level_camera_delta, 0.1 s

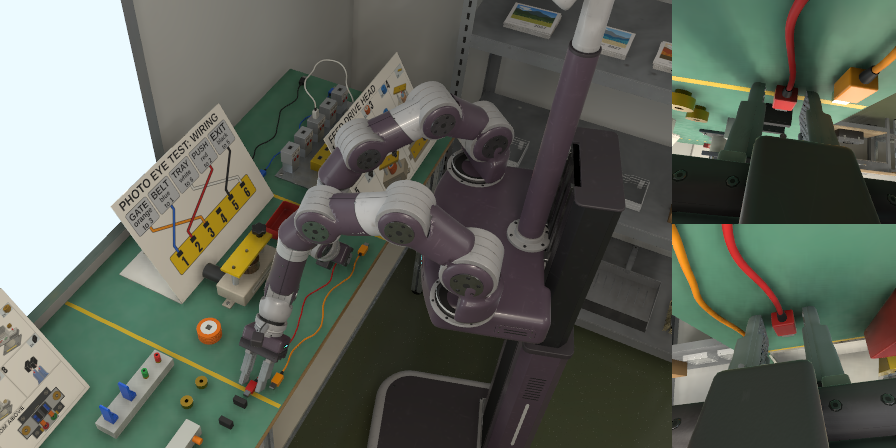R 29 1438 1228, 27 82 51, -89 0 46, 32. L -164 1438 862, -29 79 -54, 88 -1 -47, 32. Base. Camera 1456, 1 73 68, 100 -1 0

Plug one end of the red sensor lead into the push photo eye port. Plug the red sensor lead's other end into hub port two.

R500503501500500500468 L500502499500500499468 B500500500
